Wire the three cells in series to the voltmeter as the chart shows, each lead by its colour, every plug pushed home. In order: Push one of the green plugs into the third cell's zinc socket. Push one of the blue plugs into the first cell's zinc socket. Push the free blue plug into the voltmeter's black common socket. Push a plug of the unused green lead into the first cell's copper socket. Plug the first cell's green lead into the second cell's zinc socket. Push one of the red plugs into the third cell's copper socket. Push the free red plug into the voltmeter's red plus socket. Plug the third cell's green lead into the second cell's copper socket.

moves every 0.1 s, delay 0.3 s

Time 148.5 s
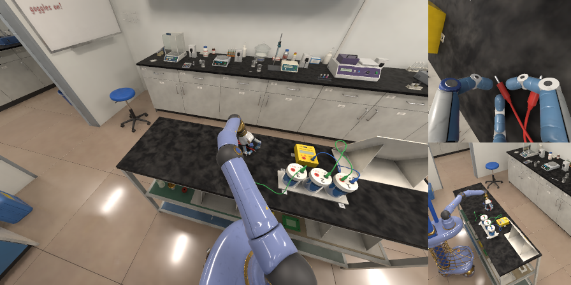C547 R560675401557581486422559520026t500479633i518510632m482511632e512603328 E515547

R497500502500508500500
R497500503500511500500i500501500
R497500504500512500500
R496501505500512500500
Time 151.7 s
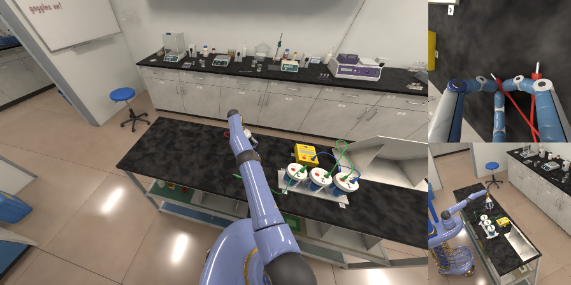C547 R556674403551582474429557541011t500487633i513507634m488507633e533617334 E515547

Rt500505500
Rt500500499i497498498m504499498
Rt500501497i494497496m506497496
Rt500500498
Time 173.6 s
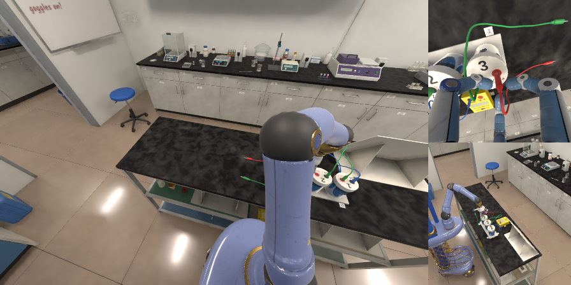C547 R595638349498598520448482584024t500480633i517510633m483510633e531545295 E515547

Rt500504500i496497500m505498500
Rt500505500i495497500m504497500
Rt500505500i495498500m504497500
Rt500500499i499500499m501499499
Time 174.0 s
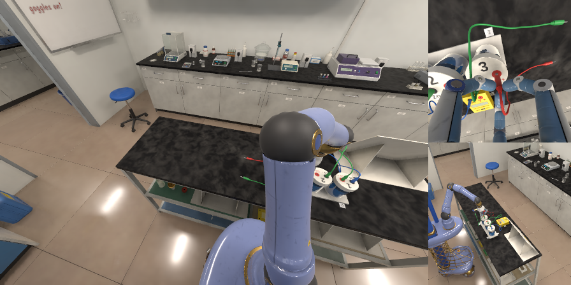C547 R595638348498598520448482584012t500485633i512507633m488507633e531544295 E515547

R500500500t500504497i495497496m505497496
Rt500507495i491494493m509494493
Rt500509495i488493492m512493492
Rt500510493i487492490m513492490
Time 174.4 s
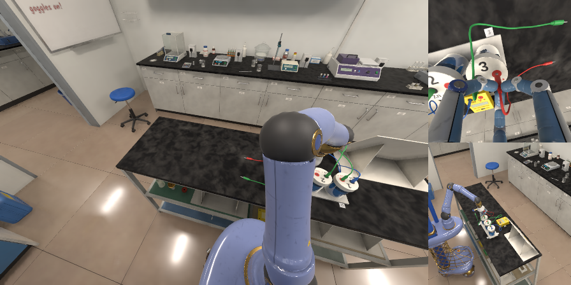C547 R595638348498598520448482584008t500487633i510506633m490506633e531544295 E515547

R500502500t500512492i485492488m514491488
R500503500m515491488
R500505500
R501506500t500512491i484491487
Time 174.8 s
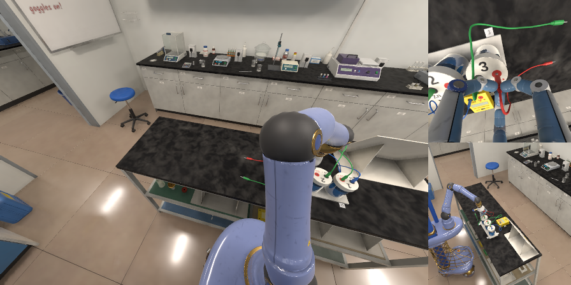C547 R595638348498598520448482584006t500488633i509505633m491505633e531544295 E515547

R501506500
R500506500
R500508500
R500510501
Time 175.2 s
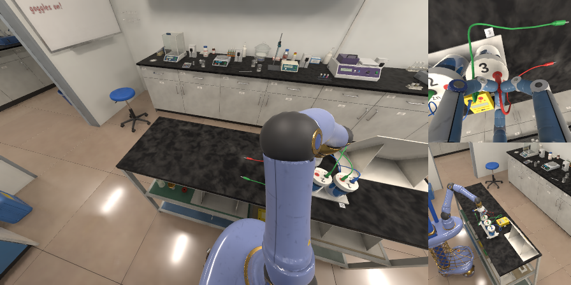C547 R595639348498598520448482584006t500488633i510505633m491505633e531545296 E515547

R500509501
R500508501
hold
R500508501
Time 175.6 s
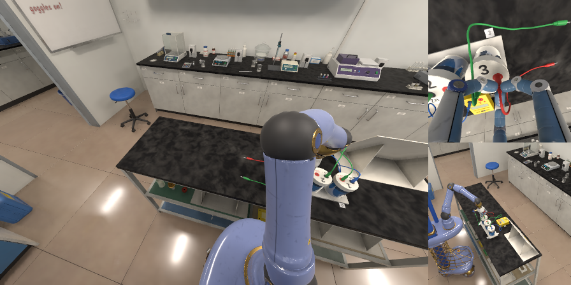C547 R595641348498598520448482584006t500488633i510505633m491506632e532545296 E515547

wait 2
R500505501t500510493i486492490m513492490e497504504
R500502501t500503496i495497495m504497495
R500500501t500494500i505503499m494503499
R500499501t500491501i509505500m490505501
R501496500t500490501i510506501m489506502
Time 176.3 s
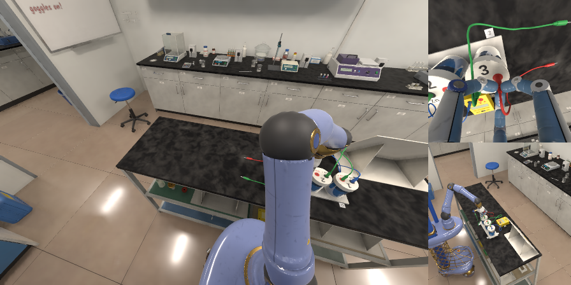C547 R595640348498598520448482584006t500488633i510505633m491506632e531545296 E515547

R501495498t500493500i506504501m494503501
R503491496t500496499m498501500
R503487495500501500500
R502484495499504502500
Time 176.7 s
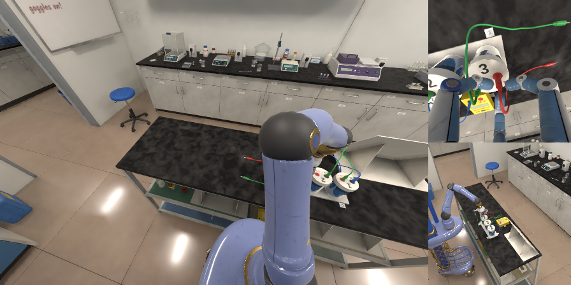C547 R595639348498598520448482584025t500479633i518510632m483510633e531545296 E515547

R499482498499508504500t500501500
R495482503498513506500t500502500
R490484508498517508500e493505507
R484488515497523511500t500502500
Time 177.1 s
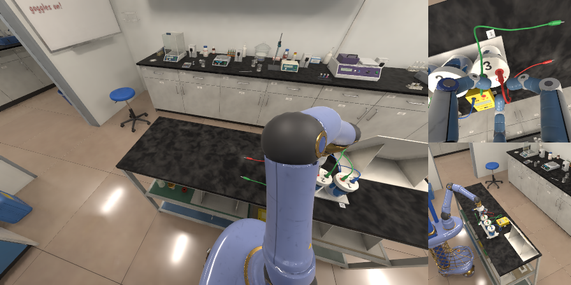C547 R596634346497598519452481586028t500476632i519511632m482511632e531543293 E515547

R480492522496527513500
R476494525495530515500
R474495525494531515500e493515518
R474497526493531515500
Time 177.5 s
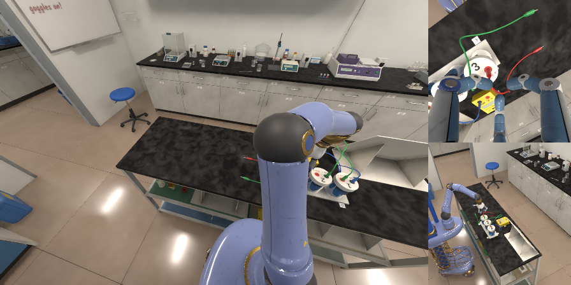C547 R592628350490598518481481596027t500479632i519511632m482511632e528545295 E515547

R475500527492531515500
R476505525492531515500
R477511522491531514500e497517518
R480516520490531514500
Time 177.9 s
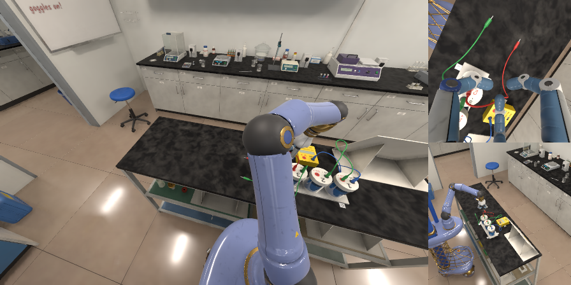C547 R583627358479596516523489597026t500479632i519511632m482511632e525551303 E515547

R483522519489531514500
R487528516488530514500e504522520
R489532513487530514500
R490534513486530514500
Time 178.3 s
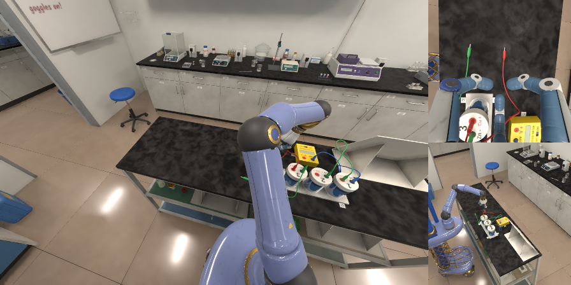C547 R572633367465592515568514572026t500479632i519511632m482511632e524558310 E515547

R490535512485529513500e507525519
R490534510485527512500
R490532509486526512500
R491527507488522510500
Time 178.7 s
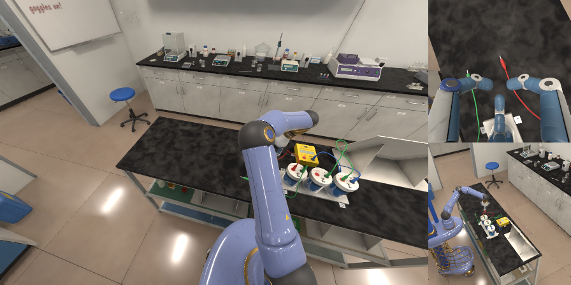C547 R565646372453587514586541531026t500479632i519511632m482511632e526568318 E515547

R493522506490517508500e503517509
R495516505493512505500
R497510503495508503500
R498505501
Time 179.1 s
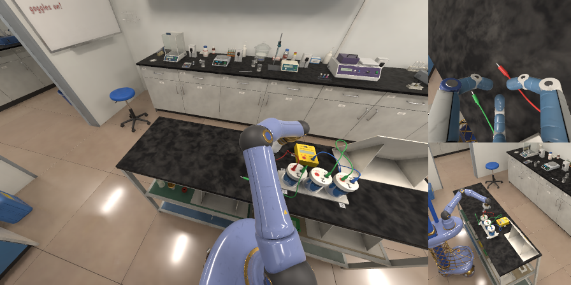C547 R560658374445582514583556495026t500479632i519511632m482511632e529577325 E515547

R499501500500501501500
R500500500
hold
hold
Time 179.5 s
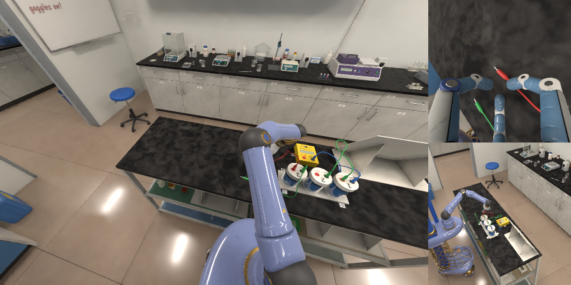C547 R558662375443581515578559480026t500479632i519511632m482511632e530581327 E515547

R497505501500501500500
R493510502
R490516503500501499500
R489520503500502499500
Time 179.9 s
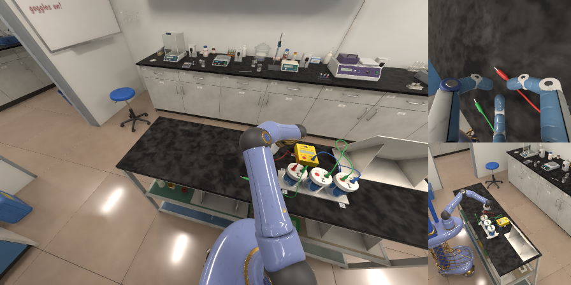C547 R558662376442580515578560480026t500479632i519511632m482511632e530581327 E515547

R491520502500502500500
R495516501
R499509501
R499505501e498506502
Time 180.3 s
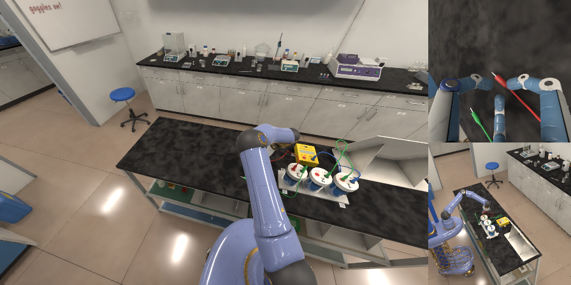C547 R554670377443581516577559478026t500479632i519511632m482511632e528583327 E515547

hold
hold
hold
R501500499t500502500i498499500m502499500
